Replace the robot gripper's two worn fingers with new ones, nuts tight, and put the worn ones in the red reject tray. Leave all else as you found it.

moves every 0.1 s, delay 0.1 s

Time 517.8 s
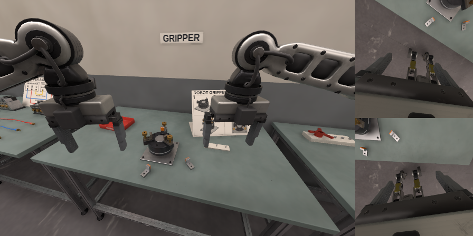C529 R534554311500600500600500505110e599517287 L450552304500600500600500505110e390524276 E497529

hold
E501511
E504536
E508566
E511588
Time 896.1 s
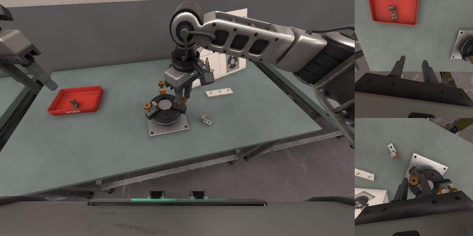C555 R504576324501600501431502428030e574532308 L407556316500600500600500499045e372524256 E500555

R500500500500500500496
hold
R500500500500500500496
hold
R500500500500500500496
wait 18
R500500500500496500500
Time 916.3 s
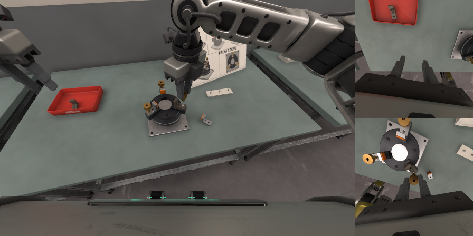C555 R505570324500600501569499572024e574526308 L407556316500600500600500499045e372524256 E500555

R506496500500501500500 L508500500500497500500
R513492501500503500500 L518500501500493500500
R520488502499505500500 L528500501500489500500
R524486503499506500500 L534500500500487500500
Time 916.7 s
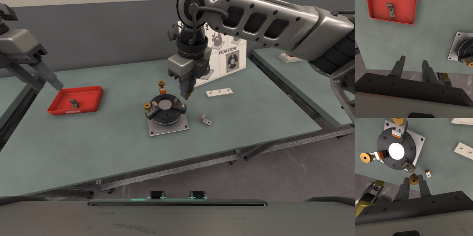C555 R508568324500600501571499570024e577525307 L412556316500600500600500506045e373523258 E500555

R527485503499506500500 L536500501500486500500
R529487503499507500500e524489489 L537500502500486500500
R529491502500507500500e525485487 L537501502500486500500e512496524
R529494502500508500500 L536502502500485499500
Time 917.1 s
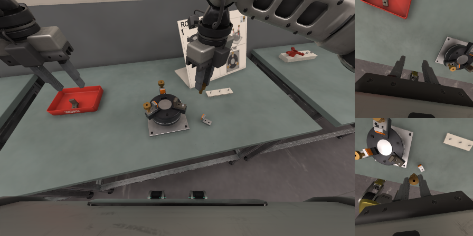C556 R517559320499600500578500562024e583519298 L424553311499600500596501526045e374520263 E500555

R530495502500508500500 L536503503500485499500
R531497502500508500500 L535504504500486500500
R532498501500508500500 L536504504500486500500
R532498500500508499500 L536503503500485500500
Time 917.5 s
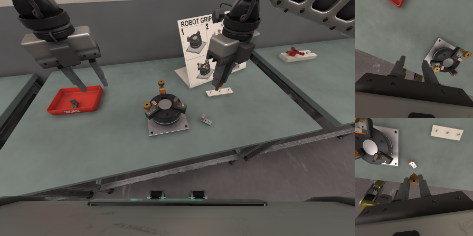C556 R530557321499600500585501553024e593517292 L440554312499600500589500546045e380518274 E500555

R532498501500508499500 L536502503500485500500
R532498501500509500500 L535501503500486499500
R532499501499509500500 L536502503500486499500
R532500501499508500500e518499482 L537502503500486500500
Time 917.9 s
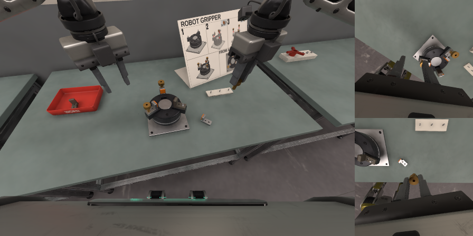C556 R544556321499600500591500542024e603518284 L455555314500600500576500564045e390517285 E500555

R532499502500508500500 L536502503501486500500
R533499502501508500500 L535502503501486500500
R533499502500508499500 L535503503500486499500
R533499502500508499500 L536502504500486499500
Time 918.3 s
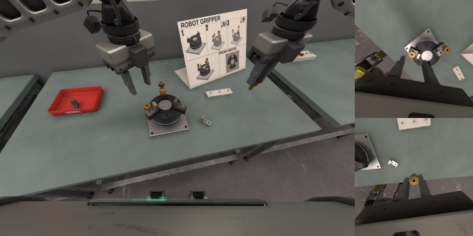C555 R561560327499600500595500531024e613522282 L474559320499600500561500579045e405518299 E500555

R532500502500508500500 L535504504500486500500
R532500501500509500500 L535507504500486500500
R532498501500509500500 L535511506500487500500
R531497501500508500500 L532515508501489500500
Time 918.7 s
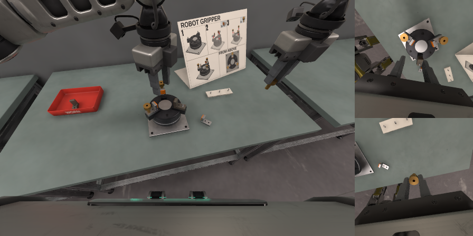C555 R575559328500600500598500518024e618523275 L489562322499600500543501590045e418517305 E500555

R528498501500507500500 L525518508501492499500
R524499502500506499500 L517520506500494499500
R519499502500505499500 L510519503
R514500501500504500500 L505515502500499500500
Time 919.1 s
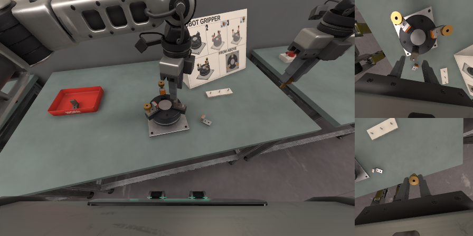C555 R586559329500600500600500508024e621523269 L499570325499600500532501595045e429521309 E500555

R507500500 L502508501
L501503500
R500499500
hold
hold
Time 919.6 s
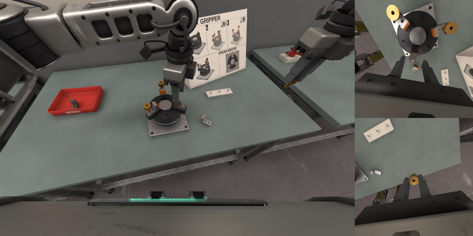C555 R589559329500600500600500506024e622523268 L500573325499600500532500595045e430523309 E500555

hold
L499504500500499500503
L499508500500499500496e498500500
L499512501
L500515501501500499497
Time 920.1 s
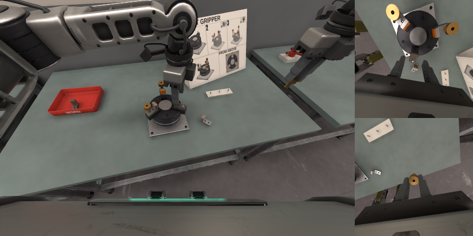C555 R589559329500600500600500506024e622523267 L500575325499600500531501595041e430523309 E500555

L499518500
L499516500
L499514500500499500500
L499512500500499500496
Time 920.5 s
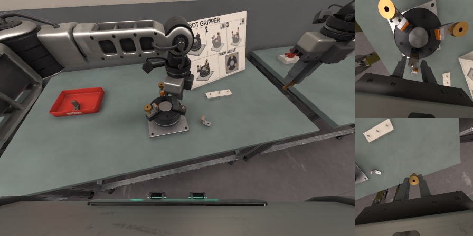C555 R589561329500600500600500506024e622524267 L499584325500600500531499595038e429529309 E500555

L500510500
L500506500
L500503500
hold
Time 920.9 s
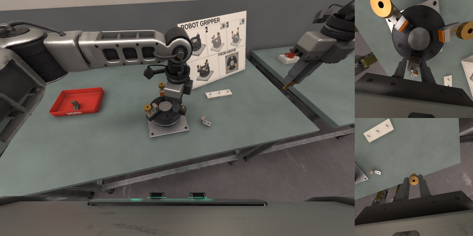C555 R589561329500600500600500506024e622524267 L499588325500600500530500595034e429530309 E500555

hold
hold
L499500500500500500466
hold
L500500500
